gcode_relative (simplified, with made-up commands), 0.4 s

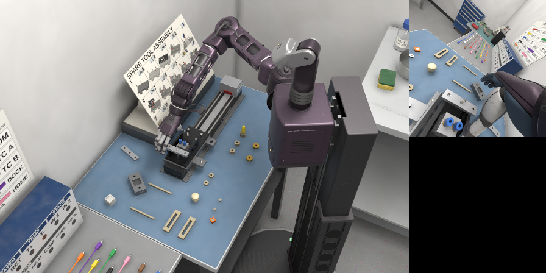R 438 -172 1000, 2 2 -100, 62 78 2, 81, tips 13 -23 96, 18 100 98, 3 100 99, -10 100 96, -23 93 82. Base. Camera 339 1018 2391, -1 -66 -75, -100 3 -2

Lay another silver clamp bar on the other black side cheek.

G91 G1 X53.5 Y-21.7 Z-22.7 A-1.0 B-0.5 C-25.3 S80.6
M100 (thumb) 0.2 -0.5 -0.6
M100 (index) 0.0 -2.7 1.1
M100 (middle) 0.0 -2.5 1.2
M100 (ring) 0.1 -2.9 1.5
M100 (little) 0.2 -1.2 1.3
